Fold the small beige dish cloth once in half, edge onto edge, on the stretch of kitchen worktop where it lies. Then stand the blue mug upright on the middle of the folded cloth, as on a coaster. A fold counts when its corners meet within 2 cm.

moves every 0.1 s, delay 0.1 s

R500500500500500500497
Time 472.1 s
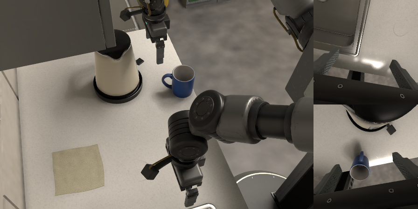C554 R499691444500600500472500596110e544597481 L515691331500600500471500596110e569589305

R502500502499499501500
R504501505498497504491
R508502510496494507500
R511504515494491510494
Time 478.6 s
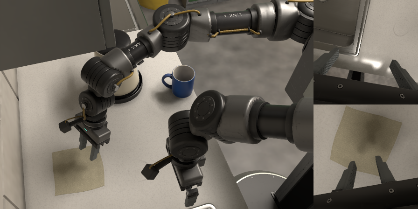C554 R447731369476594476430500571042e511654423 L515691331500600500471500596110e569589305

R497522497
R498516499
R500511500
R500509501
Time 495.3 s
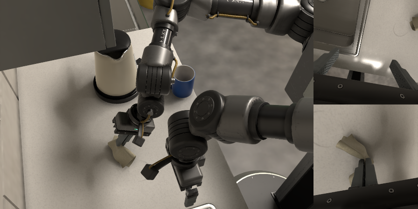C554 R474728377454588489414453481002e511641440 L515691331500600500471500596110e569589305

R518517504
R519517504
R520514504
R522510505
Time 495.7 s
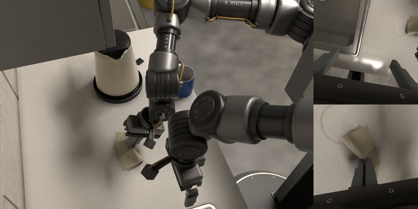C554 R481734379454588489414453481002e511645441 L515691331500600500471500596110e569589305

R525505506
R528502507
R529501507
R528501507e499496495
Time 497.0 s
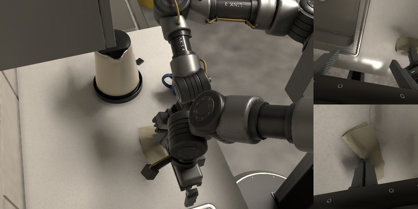C554 R501736383454588489414453481014e511645440 L515691331500600500472500596110e569589305

R503496500500500500507
R506491501e501485495
R510484502500499500506e502474491
R513477503501498499500e503470496
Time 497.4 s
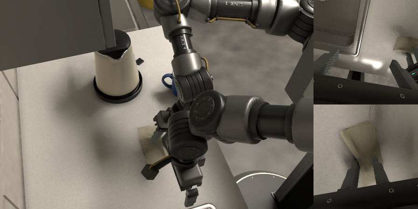C554 R502733383454588489414453481034e511639438 L515691332500600500472500596110e569590305

R514473503501497497517e504473504
R513469506501493494500e507474521
R512466513502490491519e511471535
R511469527502487489500
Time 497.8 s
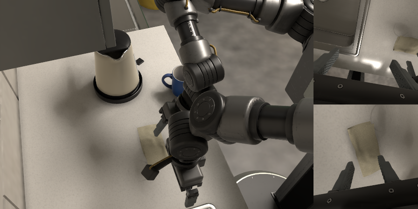C554 R508721385460591487413458474059e514628445 L515691331500600500471500596110e569589305

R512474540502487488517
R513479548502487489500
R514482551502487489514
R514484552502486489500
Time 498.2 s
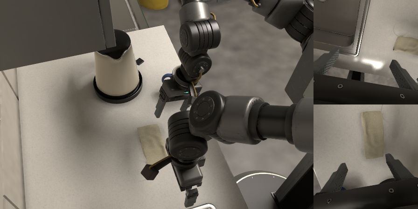C554 R513711401476596485414472457090e524624472 L515691332500600500472500596110e569589305

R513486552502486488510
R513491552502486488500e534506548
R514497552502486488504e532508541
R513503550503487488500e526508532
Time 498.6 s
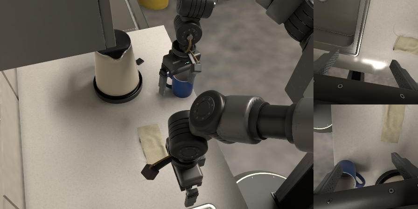C554 R518707422495599484421486441110e538627493 L515691331500600500471500596110e569589305

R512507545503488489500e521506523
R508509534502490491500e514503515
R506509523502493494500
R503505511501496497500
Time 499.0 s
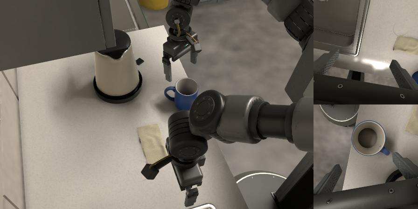C554 R522709438511599487430498429110e544629500 L515691332500600500472500596110e569589305

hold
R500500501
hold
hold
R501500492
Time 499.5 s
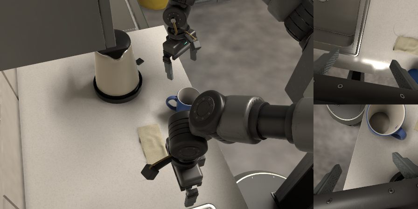C554 R523710440513598488432500427110e544630500 L515691331500600500471500596110e569589305

R503500483
R505499471
R506499463
R506499459
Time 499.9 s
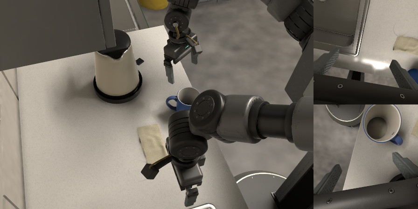C554 R524710432512599488431500427110e538627493 L515691332500600500472500596110e569589305

R506500460e477490468
R505500469e483491474
R504500478
R502499489
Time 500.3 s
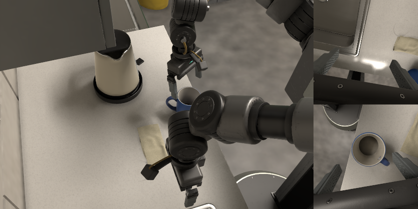C554 R526710418512599489431500427110e531624483 L515691331500600500471500596110e569589305

hold
hold
hold
hold
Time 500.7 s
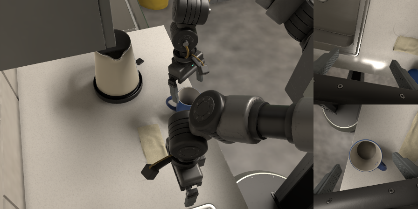C554 R526710416512598488431500427110e530624482 L515691332500600500472500596110e569589305

R501507499
R502515498
R503524498
R503529497
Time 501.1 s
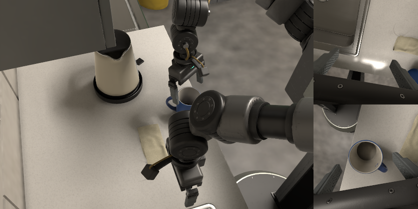C554 R527714416513598488431500427110e528627481 L515691331500600500471500596110e569589305

R504528497
R504525497
R503519498
R502515498
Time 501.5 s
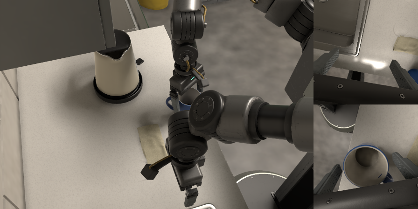C554 R528724415513598488432500427110e526632479 L515691331500600500471500596110e569589305

R501508499
R501503500
Re500496498
hold
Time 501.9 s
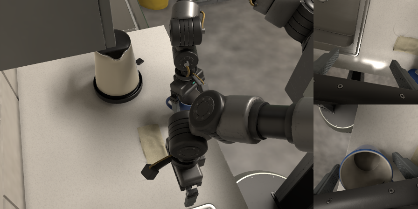C554 R528728414513598488432500427110e525634478 L515691331500600500472500596110e569589305

hold
hold
R500500500500500500460
R500500500500500500460
R500500500500500500460
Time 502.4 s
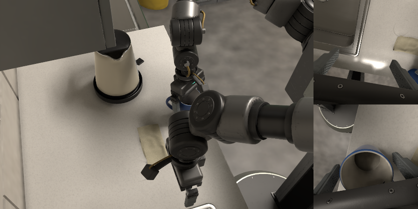C554 R529728414513598488432500427110e525634478 L515691331500600500472500596110e569589305

R500499500500500500460
R500499500500500500460
R500500500500500500490
R498495498500500500490
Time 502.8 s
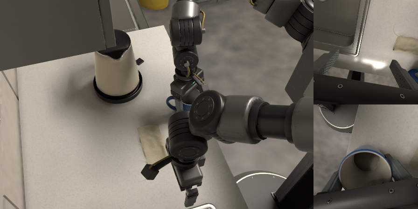C554 R529728414513598488432500427080e525634478 L515691331500600500472500596110e569589305

R495487494500500500490
R489480486
R482479478
R474484470
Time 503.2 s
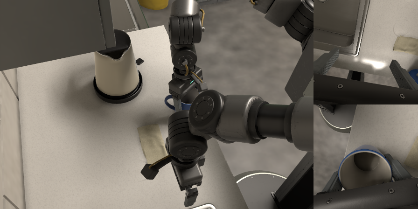C554 R525723411513598488431500427080e523630474 L515691332500600500472500596110e569589305

R467491463
R463496459
R463499458e485497454
R466499461e488498456
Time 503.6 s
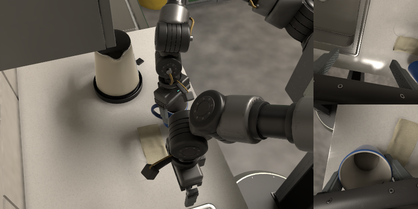C554 R512720396513598488432501427080e517628458 L515691331500600500471500596110e569589305

R470500466e491499462
R476501473
R482503480
R488503487
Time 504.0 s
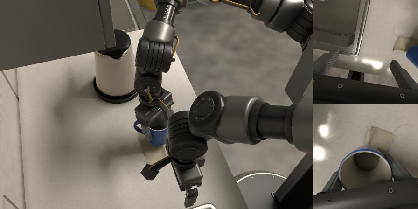C554 R501720383513598488432500427080e514629444 L515691331500600500472500596110e569589305

R494502494
hold
hold
hold
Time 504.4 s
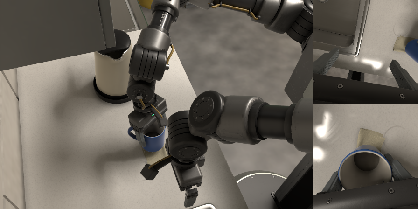C554 R498721381513598488432500427080e513629442 L515691331500600500472500596110e569589305

hold
R500506500
R500512500
R501515500
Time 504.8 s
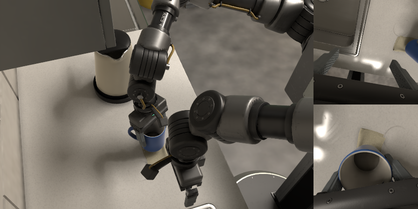C554 R498723381513598488431500427080e513631442 L515691331500600500471500596110e569589305

R500511500
R501506500
hold
hold
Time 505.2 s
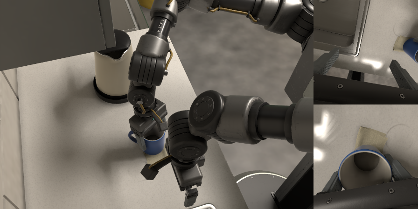C554 R498727381513598488431500427080e513633441 L515691331500600500471500596110e569589305

hold
hold
R500500500500500500531
hold
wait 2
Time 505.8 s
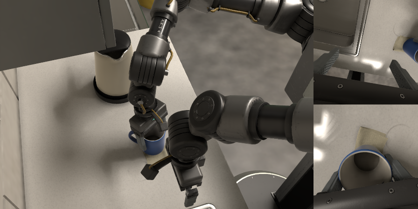C554 R499727381513598488431500427091e513633441 L515691331500600500472500596110e569589305

hold
hold
R499495500
R498486501
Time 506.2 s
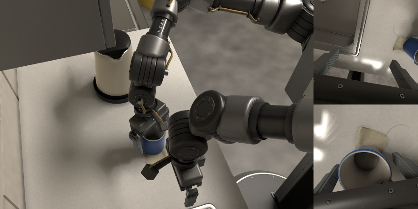C554 R498727381513598488431500427110e513633441 L515691331500600500472500596110e569589305

R497475503
R496465505
R500459509e508473509
R506459516e511471518
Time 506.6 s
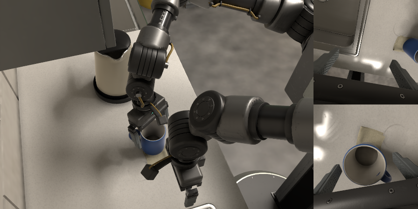C554 R497716382512598488431500427110e515625444 L515691331500600500471500596110e569589305

R515464523
R521469529
R521475528
R517482522
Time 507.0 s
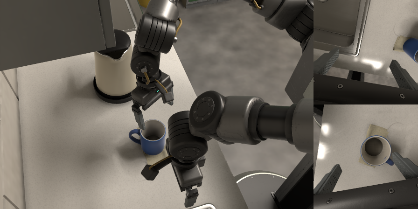C554 R502703390512599488431499427110e519618453 L515691331500600500471500596110e569589305

R511489513
hold
hold
hold
